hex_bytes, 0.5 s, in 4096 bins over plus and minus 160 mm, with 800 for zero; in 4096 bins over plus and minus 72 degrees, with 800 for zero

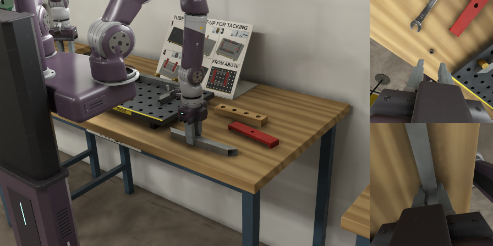R -10 724 1368, -1 100 0, -63 -1 -78, 25. L -506 572 1839, 0 100 0, 99 1 -17, 33. Base. Camera 1603, -2 44 90, 100 5 0

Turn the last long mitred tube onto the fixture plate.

8028054288007FF790FFF800800800800800800A6B800800800
